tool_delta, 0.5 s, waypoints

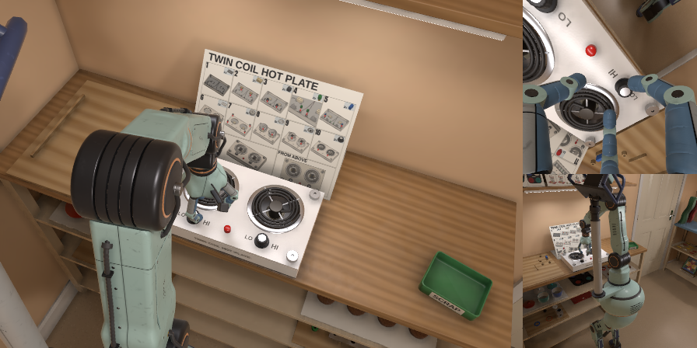R -82 893 571, 1 100 0, -100 1 1, 54, tips 0 -40 146, 29 16 147, -29 16 147. Base. Camera 1030, 4 80 60, 100 -5 0

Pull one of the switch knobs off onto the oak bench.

R490539512498500499463t500523495i480488492m521488492 B500500500
